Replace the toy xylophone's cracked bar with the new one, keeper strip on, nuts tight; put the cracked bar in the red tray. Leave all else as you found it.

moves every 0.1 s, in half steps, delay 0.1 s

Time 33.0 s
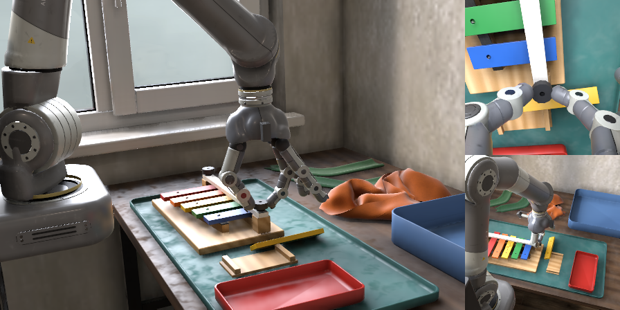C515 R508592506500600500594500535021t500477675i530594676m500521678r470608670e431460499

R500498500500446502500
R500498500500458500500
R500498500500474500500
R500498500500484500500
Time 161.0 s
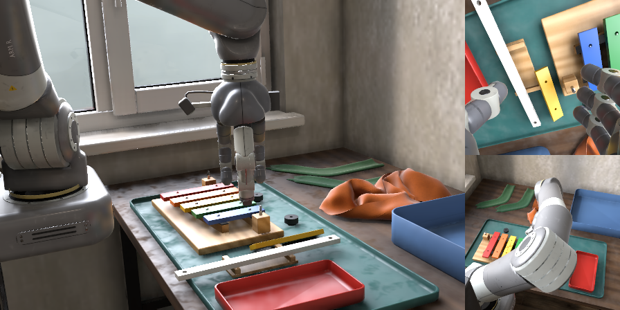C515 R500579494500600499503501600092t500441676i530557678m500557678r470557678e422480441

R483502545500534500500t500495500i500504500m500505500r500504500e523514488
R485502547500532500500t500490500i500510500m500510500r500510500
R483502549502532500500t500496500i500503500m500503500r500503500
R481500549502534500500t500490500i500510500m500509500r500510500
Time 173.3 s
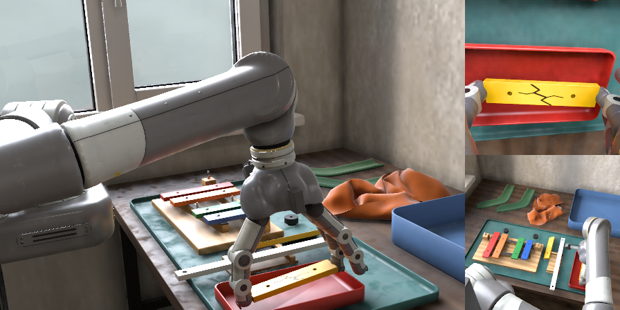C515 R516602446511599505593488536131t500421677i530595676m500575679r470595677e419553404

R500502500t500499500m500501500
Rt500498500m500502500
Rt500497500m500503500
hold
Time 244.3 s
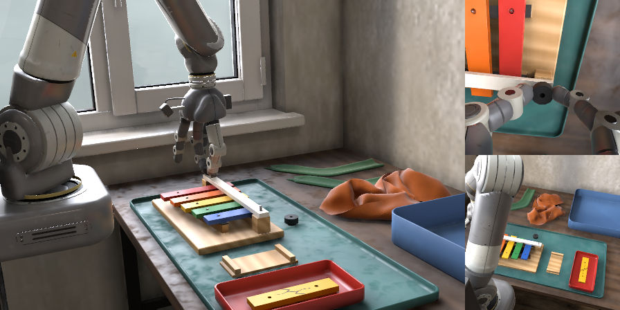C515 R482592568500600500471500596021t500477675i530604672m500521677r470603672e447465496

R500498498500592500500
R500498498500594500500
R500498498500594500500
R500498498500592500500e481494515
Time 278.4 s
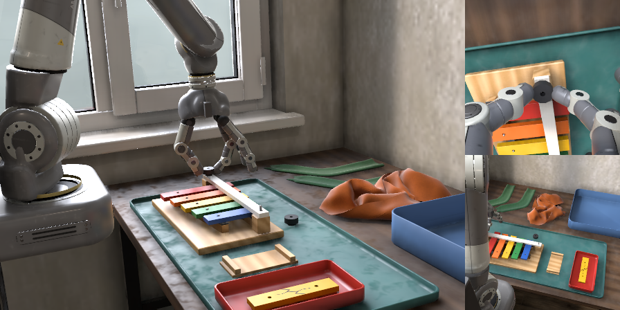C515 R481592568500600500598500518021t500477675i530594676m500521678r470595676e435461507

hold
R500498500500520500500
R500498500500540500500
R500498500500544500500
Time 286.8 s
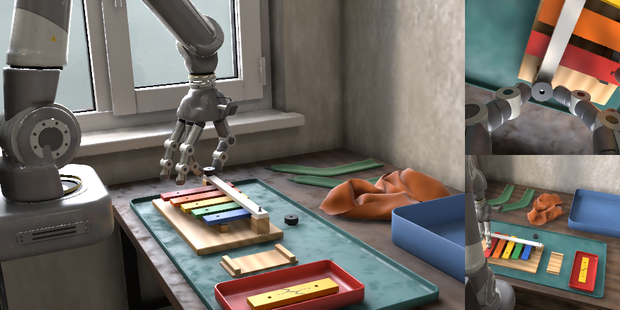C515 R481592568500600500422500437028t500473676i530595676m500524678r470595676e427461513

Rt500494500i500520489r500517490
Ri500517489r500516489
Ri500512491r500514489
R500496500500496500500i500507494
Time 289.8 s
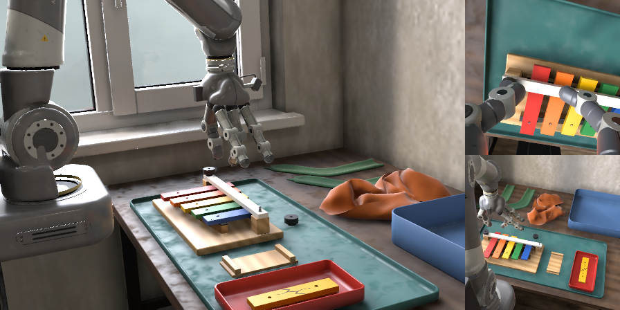C515 R493583556500600501564501424041t500467676i530623659m500531679r470625657e425460509

R528500472498426500500i500502498
R526500472500426500500m500499500
R528500470500424500500
R528500468500424500500
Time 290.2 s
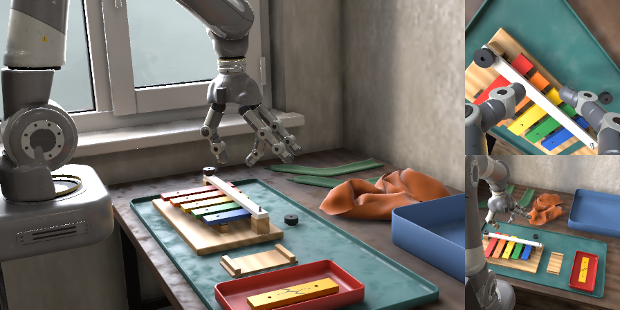C515 R499583549500600500596500472041t500467676i530624657m500531678r470625657e428460508

R528500468500426500500
R530500468500426500500
R530502468500424500500
R528504470500424498500m500499500
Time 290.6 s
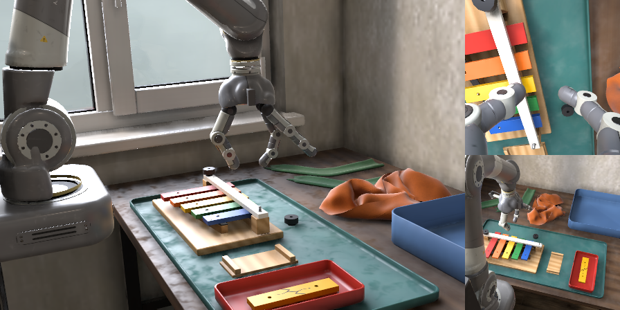C515 R506583542499600500596501529040t500467676i530625657m500530678r470625657e431461508

R528502470500426498500t500501500
R528502470498426500500
R528502470498424500500
R528502468500424500500
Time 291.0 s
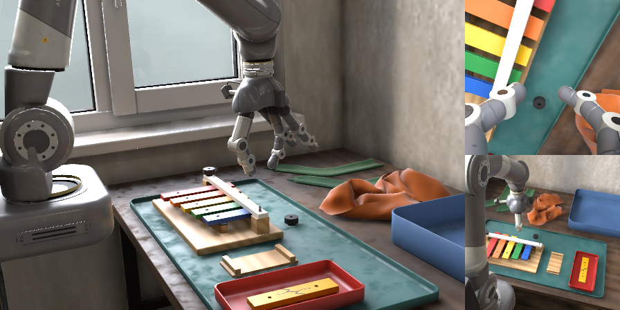C515 R512583536500600500564500577039t500468676i530625657m500530678r470625657e434461507

R528500468500424500500
R530502470500426498500m500499500
R530510470500426498500t500501500
R528520468498428500500t500501500
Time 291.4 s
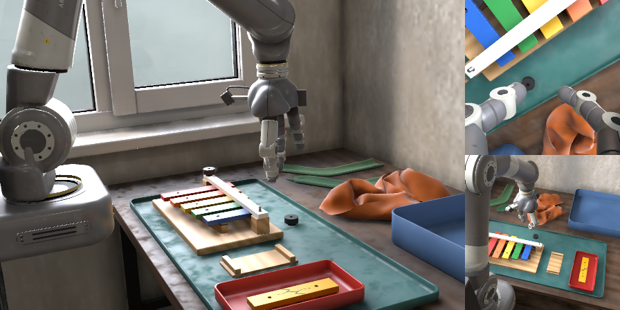C515 R518584530500600500519500598038t500468676i530625657m500529678r470625657e437462506

R524532474498442500500t500503500i500498502m500495499r500499501
R515542481500456500500t500501500i500500499m500499500r500499500
R509546485500468500500t500503500i500499501m500495499r500499501
R507544486500478498500t500500501i500501499m500502500r500501499
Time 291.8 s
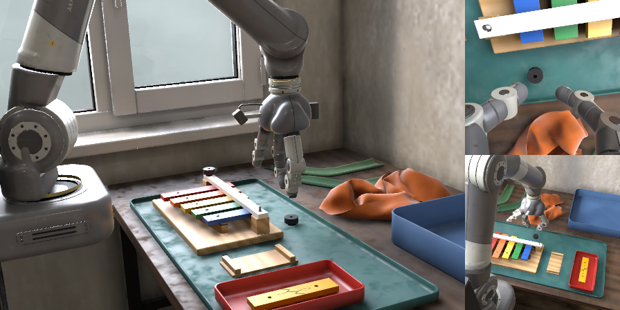C515 R523593524499600500475500597034t500470676i530623658m500526678r470622660e446465504

R505534490500486498500r500504496
R502524494500490498500t500499500m500503501r500503497
R502512498
R500504500500498500500r500503497
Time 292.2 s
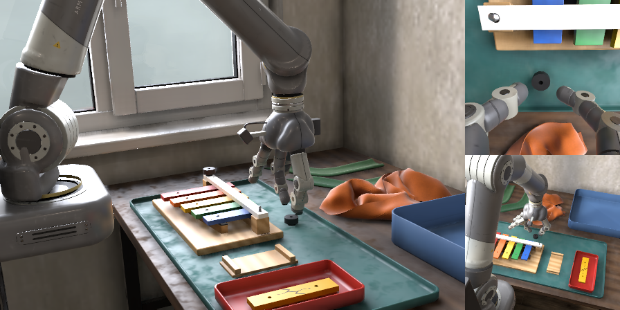C515 R524599523500600500467500594036t500469676i530624657m500528678r470622659e450466504

hold
hold
R500508498
R500516498r500504496
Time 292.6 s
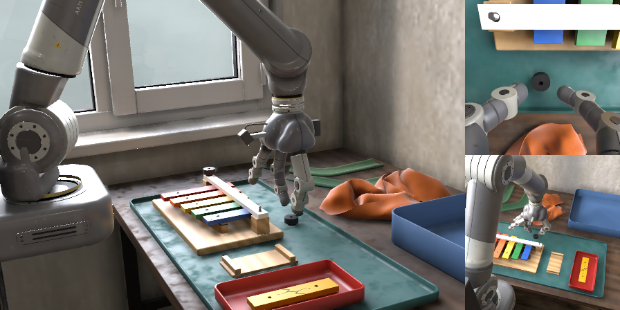C515 R524599523500600500466500594036t500469676i530624657m500529678r470622659e450466504

R500522498
R498522498
R498520498
R500516498
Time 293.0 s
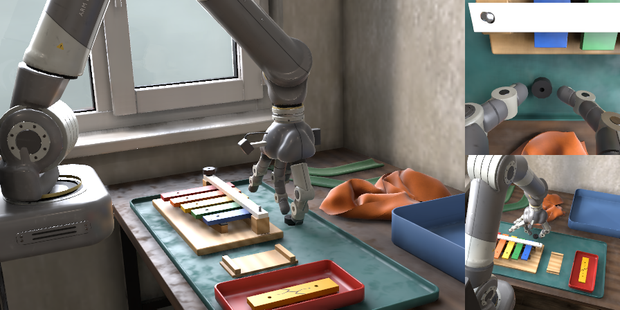C515 R523604522500600500466500594036t500469676i530624657m500529678r470622659e453467504

R500510500
R500506500
hold
hold
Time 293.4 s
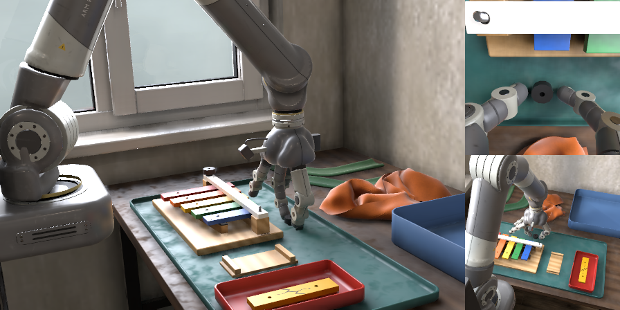C515 R523606522500600500467500594036t500469676i530624657m500529678r470622659e454468504

hold
Rt500505500m500494500r500503498
hold
Rt500505500m500494500
Rt500505500m500494500
Rt500505500m500494500
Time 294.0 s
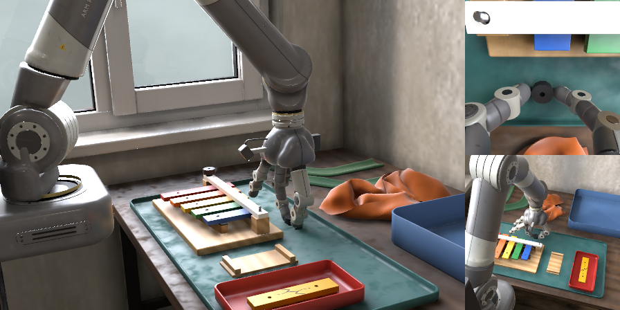C515 R523606522500600500467500594026t500474676i530624657m500523678r470624657e454468504

Rt500503499m500494498
Rt500509496i500495504m500484493r500495505
Rt500516494i500493506m500474488r500493506
Rt500519492i500492506m500472487r500493506
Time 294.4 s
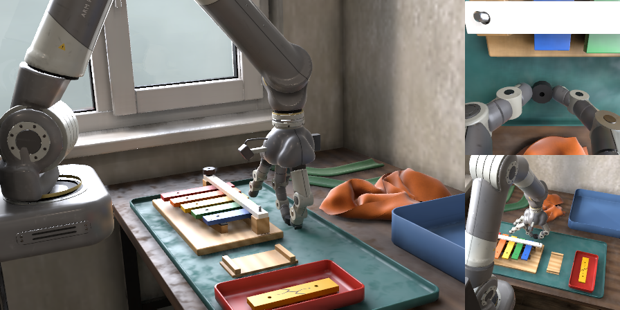C515 R523606522500600500467500594023t500475676i530624658m500521678r470624657e454468504

Rt500519493i500492506r500490508
Ri500492506m500472488r500493505
Ri500492505r500495503
Ri500492505r500497502
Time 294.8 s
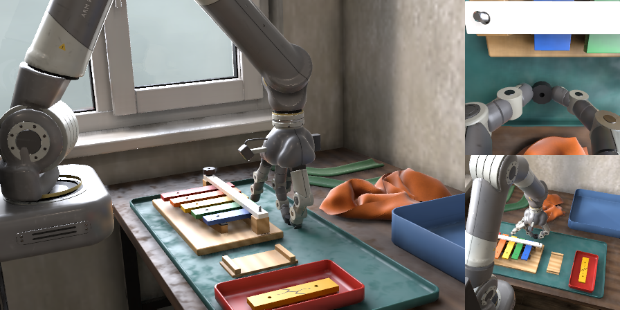C515 R523606522500600500467500594021t500476675i530614666m500520678r470611668e454468504

Ri500492505
Ri500492505
Ri500492505
Ri500492504
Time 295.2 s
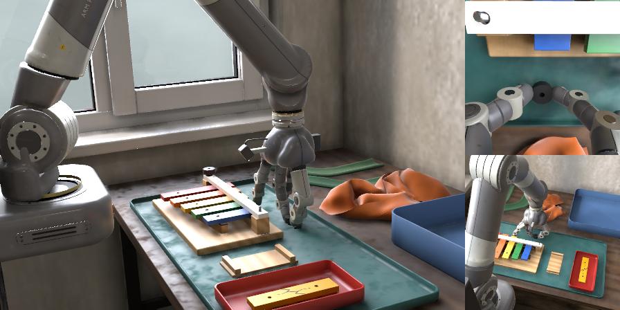C515 R523606522500600500467500594021t500476675i530603672m500520678r470605672e454468504

R500498500
R500496500
R500490500i500497501
R500484500
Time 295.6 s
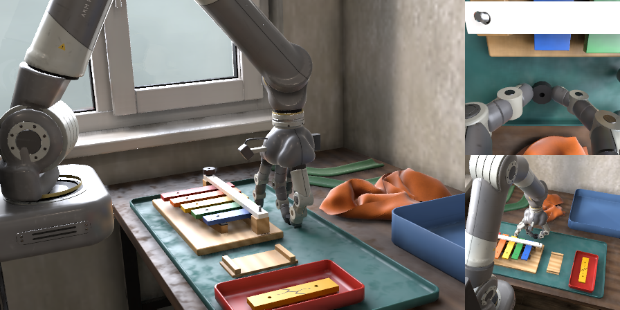C515 R523605522500600500467500594021t500476675i530596676m500520678r470606672e454468504

R498478500
R496468498500498500500
R494462496500494500500
R494456496500494500500
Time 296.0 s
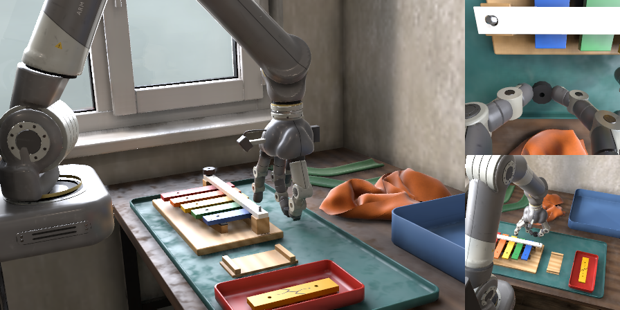C515 R523599522501600500465500594021t500476675i530594676m500520678r470606672e449466503

R494456494500494502500
R495454492500492502500
R491460487500486500500
R483470481500476500500
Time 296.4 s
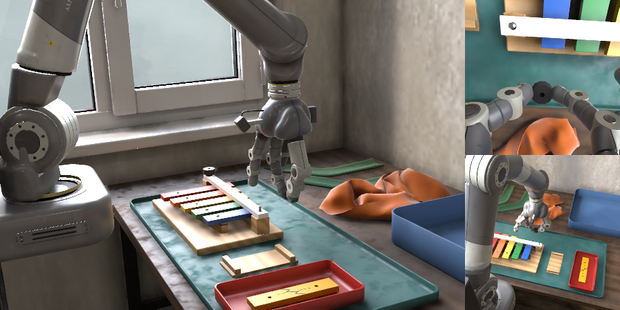C515 R521589520500600500459500591021t500476675i530594676m500520678r470606672e441463502

R480482477500470502500
R480492475500466502500
R480498477500466500500
R478500476500466500500
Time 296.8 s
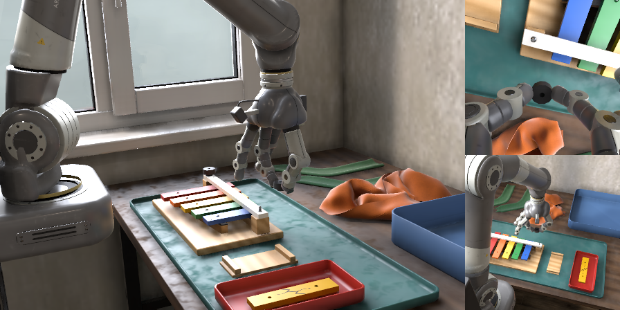C515 R517586515500600500439500579021t500476675i530594676m500520678r470606672e436461501

R478500476498466500500
R476500476498466500500
R476500476500466500500
R478500474500468502500
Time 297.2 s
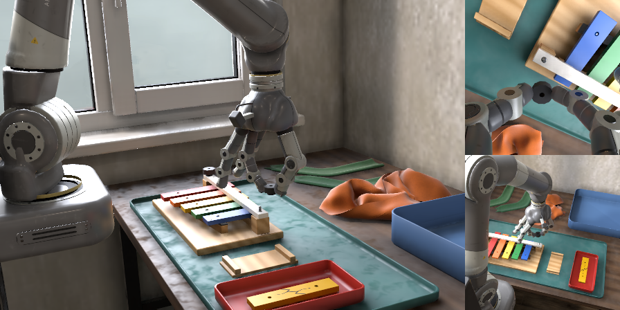C515 R512586510501600500420501560021t500476675i530594676m500520678r470606672e430460501

R481500479500472502500
R485500483500478500500
R493500489500486500500
R498500496
